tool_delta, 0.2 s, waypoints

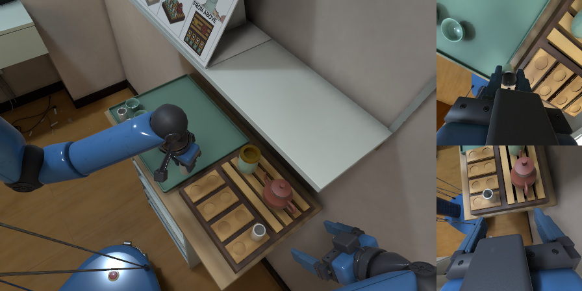R 240 614 175, -38 76 52, 81 0 59, 94. L -58 675 398, 8 98 16, 85 1 -53, 29. Base. Camera 778, 4 83 56, 100 -5 0

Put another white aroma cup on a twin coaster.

R500500500501500499500 L495543497499500501497 B500500500
